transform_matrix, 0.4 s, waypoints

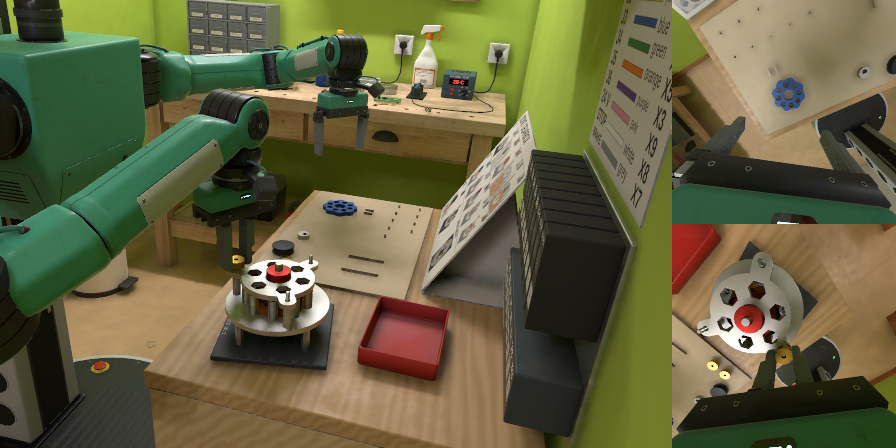R 490 -200 119, -1 1 -100, -55 -83 0, 23. L 534 322 156, 0 0 -100, -64 -77 0, 110. Camera 766 -878 503, -17 90 -41, 98 21 6
right matrix: 0.835 -0.550 -0.012 0.490 -0.550 -0.835 0.012 -0.200 -0.017 -0.003 -1.000 0.119; gripper: 0.023
left matrix: 0.767 -0.641 -0.005 0.534 -0.641 -0.767 0.000 0.322 -0.003 0.003 -1.000 0.156; gripper: 0.110

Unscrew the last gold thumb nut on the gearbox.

right matrix: 1.000 0.027 -0.006 0.489 0.027 -1.000 0.012 -0.200 -0.005 -0.012 -1.000 0.119; gripper: 0.020
left matrix: 0.767 -0.641 -0.005 0.534 -0.641 -0.767 -0.001 0.321 -0.003 0.004 -1.000 0.156
